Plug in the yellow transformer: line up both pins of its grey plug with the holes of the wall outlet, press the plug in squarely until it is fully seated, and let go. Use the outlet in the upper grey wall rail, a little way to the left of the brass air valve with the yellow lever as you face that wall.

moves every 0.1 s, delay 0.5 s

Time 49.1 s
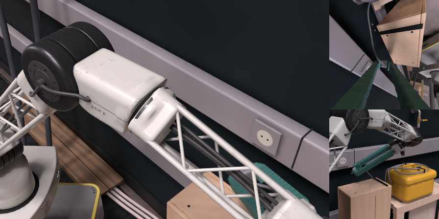C540 R553683401497554584407529478035e457590384

R507492508514513504500
R506493509513513504500
R507493511511511504500
R508493513509509504500
R508495513506506503500
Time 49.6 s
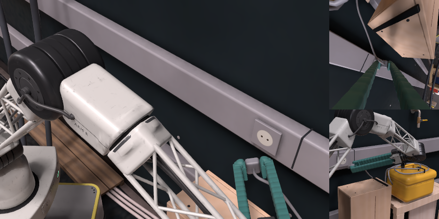C540 R557679406516528595403521511035e451589378

R506497511504504502500
hold
R500499502
hold
R500499501501500500500
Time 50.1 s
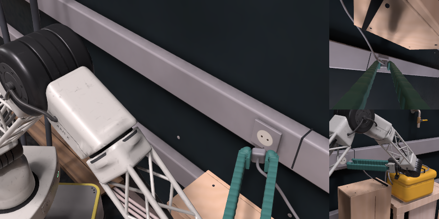C540 R561675411534510593406509534035e448586379

hold
hold
hold
R500499502500501500500
R500499504500502500500
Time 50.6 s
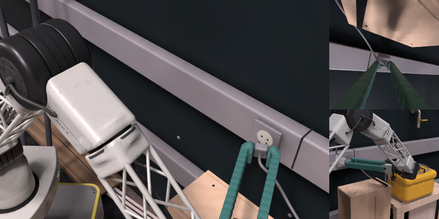C540 R562675413536508593407507536035e447585380

R500499505500503500500
R501499505500503500500
R501499505500503500500
R500498504
R500498503499502500500
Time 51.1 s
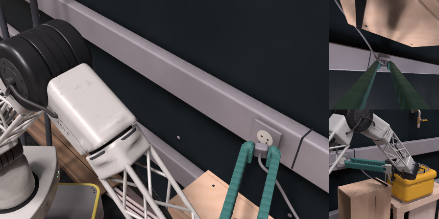C540 R562675414537507593407507537035e447585381

R500499503500503501500
R500499504500503501500
R500499504500502500500
R500499504500502500500
R500499504500502500500
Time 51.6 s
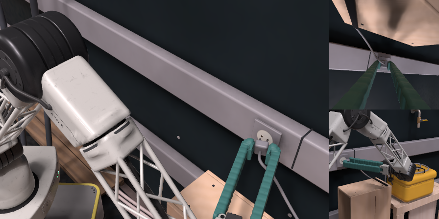C540 R563674416541507591409507541035e445583382

hold
hold
hold
hold
R500498504500504501500
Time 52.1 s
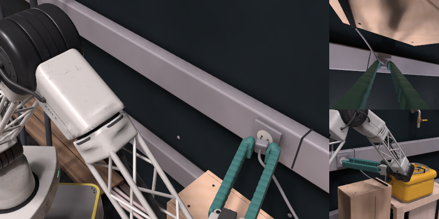C540 R563675417545507589411507545035e443580384

R500498505500506501500
R499498506500508501500
R500498507500506502500
R500497507500506502500
R500497507499506502500
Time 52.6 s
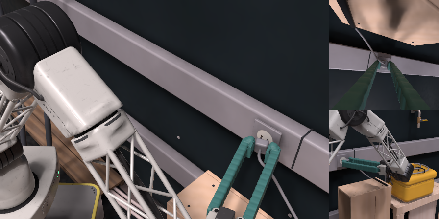C540 R563674417546507588411507546035e442580385

R500497508500506501500
R500497509500506501500
R499497509500506501500
R499497510499506502500
R499497510499506502500
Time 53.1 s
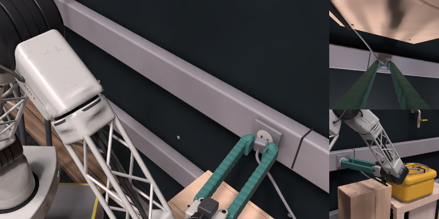C540 R562674418559508581419504559035e433571392

R499497510499505502500
R499497509
R499497509500499500500
R499497508
hold
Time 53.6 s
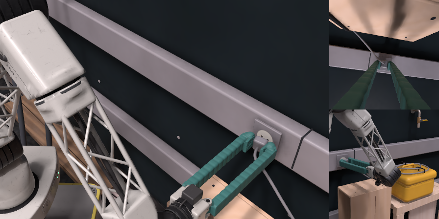C540 R562674419568509572427503568035e427566397

hold
R499497508499502500500
R498496509499505501500
R498496510499506502500
R498496511498505502500
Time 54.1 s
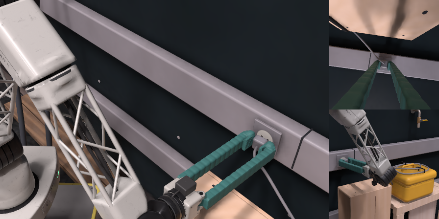C540 R562674420572511568431502572035e424563400

R498496511498504501500
R497496511499504501500
hold
hold
R498496509500498500500
